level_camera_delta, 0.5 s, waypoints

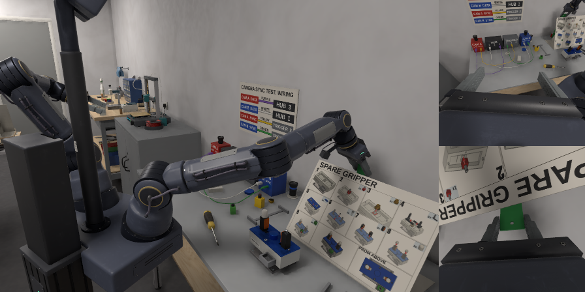R 503 380 928, 56 81 15, -25 -1 97, 48. L -512 213 1222, 87 43 23, 23 5 -97, 110. Base. Camera 1497, 0 30 95, 100 0 0

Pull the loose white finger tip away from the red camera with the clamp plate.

R493500511500498501490 L500500500500500500500 B500500500
